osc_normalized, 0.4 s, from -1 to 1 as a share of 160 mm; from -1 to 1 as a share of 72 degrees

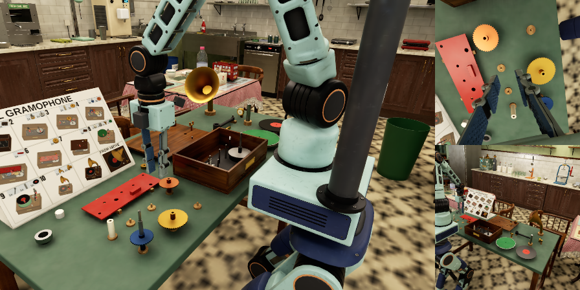R 372 157 141, 0 -1 -100, -100 0 0, 32. Base. Camera -115 661 530, 46 -78 -42, -85 -52 3

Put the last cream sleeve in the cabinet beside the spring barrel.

[0.088, 0.547, -0.009, 0.000, 0.000, 0.000, 0.54, 0.000, 0.000, 0.000]
